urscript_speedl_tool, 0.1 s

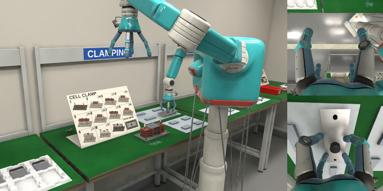R 195 570 1767, 0 100 0, -5 0 -100, 69, tips 0 -45 123, 35 0 123, 0 37 124, -35 0 123. L -50 77 908, 0 100 0, 7 0 100, 126, tips 0 73 123, 73 0 123, 0 -73 123, -73 0 123. Base. Camera 614, 0 25 97, 100 -2 0

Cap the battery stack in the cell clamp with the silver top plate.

speedl(in_tool([0.000, 0.000, 0.000, 0.00, 0.00, 0.00]), a=5) # right
rq_move(148) # right
set_thumb([0.000, 0.048, 0.000]) # right
set_index([0.026, 0.000, 0.000]) # right
set_middle([0.000, 0.024, 0.000]) # right
set_ring([-0.026, 0.000, 0.000]) # right
speedl(in_tool([0.000, 0.000, 0.000, 0.00, 0.00, 0.00]), a=5) # left
rq_move(0) # left
set_thumb([0.000, 0.000, 0.000]) # left
set_index([0.000, 0.000, 0.000]) # left
set_middle([0.000, 0.000, 0.000]) # left
set_ring([0.000, 0.000, 0.000]) # left
set_base([0.000, 0.000, 0.00])
